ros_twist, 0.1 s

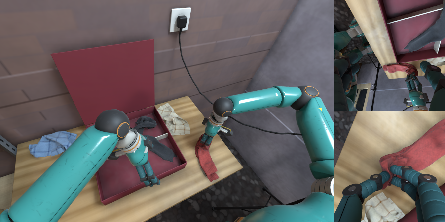R 485 -111 793, 2 -1 -100, -61 79 -2, 0, tips 0 -8 143, 12 10 145, -12 9 145. L 425 190 932, -12 -36 -93, 95 -30 0, 110, tips 0 64 146, 12 -63 147, -12 -63 147. Base. Camera 224 278 1447, 56 -34 -75, -43 -90 8

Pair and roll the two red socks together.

right_twist: {linear: {x: -0.010, y: 0.009, z: 0.037}, angular: {x: -0.44, y: -0.37, z: 0.20}}
right_gripper: {position: 0.000}
right_thumb: {thumb_x: 0.000, thumb_y: 0.000, thumb_z: 0.000}
right_index: {index_x: 0.000, index_y: 0.000, index_z: 0.000}
right_middle: {middle_x: 0.000, middle_y: 0.000, middle_z: 0.000}
left_twist: {linear: {x: 0.000, y: 0.000, z: 0.000}, angular: {x: 0.00, y: 0.00, z: 0.00}}
left_gripper: {position: 0.110}
left_thumb: {thumb_x: 0.000, thumb_y: 0.000, thumb_z: 0.000}
left_index: {index_x: 0.000, index_y: 0.000, index_z: 0.000}
left_middle: {middle_x: 0.000, middle_y: 0.000, middle_z: 0.000}
cmd_vel: {linear: {x: 0.000, y: 0.000}, angular: {z: 0.00}}
